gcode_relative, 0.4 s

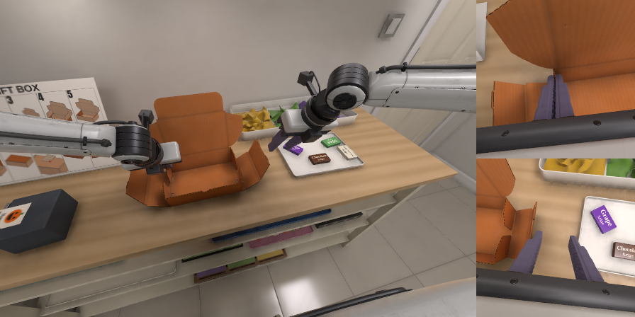R 520 -235 970, 45 13 -88, 4 -99 -13, 50. L 578 127 908, 58 2 -82, 4 -100 0, 2. Base. Camera 148 -17 1326, 69 -15 -71, -22 -98 0

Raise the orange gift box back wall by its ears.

T1 G91 G1 X-1.9 Y-8.3 Z-31.3 A0.6 B0.7 C0.2 S50.0
T2 G91 G1 X-7.4 Y-1.9 Z-4.5 A-0.1 B-7.7 C-0.3 S0.2
